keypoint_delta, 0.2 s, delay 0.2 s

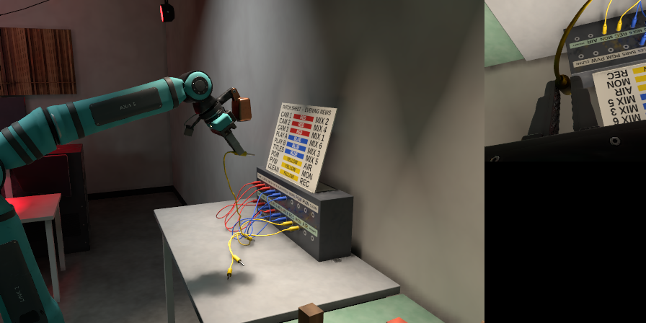R -14 197 1125, 53 82 20, -36 0 93, 13. Camera 604, 0 20 98, 100 1 0

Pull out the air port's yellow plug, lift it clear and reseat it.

R513489414489502523495502496
